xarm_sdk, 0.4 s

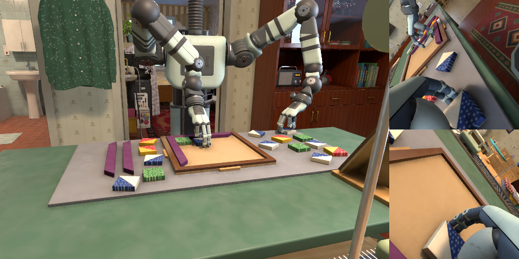R 436 -26 26, 0 0 -100, 99 12 0, 60, tips 13 3 104, 20 75 105, 5 76 105, -9 34 52. L 327 337 21, 0 0 -100, -36 93 0, 45, tips 13 -10 104, 20 -67 105, 5 -68 105, -8 -34 52. Base. Camera 1229 -172 297, -95 14 -28, 15 99 1
right.set_servo_cartesian([436.3, -25.6, 26.2, 180.0, 0.0, 96.8])
right.set_gripper_position(638)
right.move_thumb(12.6, 2.5, 104.4)
right.move_index(20.5, 75.0, 105.5)
right.move_middle(5.4, 76.2, 105.3)
right.move_ring(-8.8, 34.0, 51.6)
left.set_servo_cartesian([326.9, 336.7, 20.7, -179.9, -0.1, -159.1])
left.set_gripper_position(476)
left.move_thumb(12.6, -9.7, 104.4)
left.move_index(19.7, -67.3, 105.1)
left.move_middle(5.4, -67.5, 104.9)
left.move_ring(-8.2, -34.0, 52.5)
base.move(0.0, 0.0, 0.0)

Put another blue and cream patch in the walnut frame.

right.set_servo_cartesian([433.1, -25.3, 35.6, 191.0, -0.2, 96.7])
right.set_gripper_position(634)
right.move_thumb(12.6, 3.3, 104.5)
right.move_index(20.4, 75.4, 105.5)
right.move_middle(5.4, 76.4, 105.3)
right.move_ring(-8.8, 34.0, 55.0)
left.set_servo_cartesian([330.5, 326.1, 46.1, -179.9, -0.1, -159.3])
left.set_gripper_position(316)
left.move_thumb(13.6, -27.4, 101.3)
left.move_index(19.7, -57.3, 104.1)
left.move_middle(5.2, -58.5, 102.9)
left.move_ring(-8.2, -34.0, 49.5)
base.move(0.0, -0.1, 0.0)
